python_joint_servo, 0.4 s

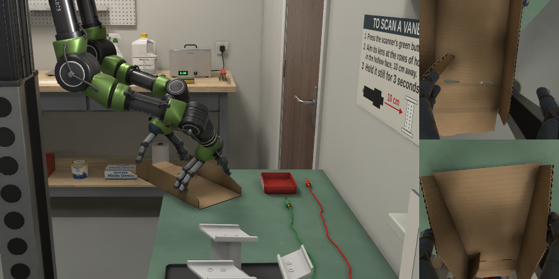R joints 10 2 73 41 -57 123, 481 -212 858, -11 17 -98, -84 -55 0, 126, tips 0 -96 132, 12 95 133, -12 95 133. L joints -32 4 73 49 -91 55, 356 -84 889, 0 -28 -96, -83 -53 15, 126, tips 0 89 137, 12 -88 138, -12 -88 137. Torso joints 837. Base. Camera 345 -1570 1397, 11 95 -28, 99 -11 0
right.servo_j([0.180, 0.031, 1.271, 0.724, -0.987, 2.142])
right.gripper.move(0.126)
right.move_thumb(0.000, -0.096, 0.132)
right.move_index(0.012, 0.095, 0.133)
right.move_middle(-0.012, 0.095, 0.133)
left.servo_j([-0.551, 0.074, 1.271, 0.852, -1.587, 0.953])
left.gripper.move(0.126)
left.move_thumb(0.000, 0.089, 0.137)
left.move_index(0.012, -0.088, 0.138)
left.move_middle(-0.012, -0.088, 0.137)
torso.move(0.837)
base.move(0.000, 0.000, 0.000)

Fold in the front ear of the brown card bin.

right.servo_j([0.180, 0.035, 1.259, 0.728, -0.982, 2.136])
right.move_thumb(0.000, -0.097, 0.131)
right.move_index(0.012, 0.096, 0.133)
left.servo_j([-0.578, -0.107, 1.521, 0.595, -1.516, 0.992])
left.move_thumb(0.000, 0.088, 0.137)
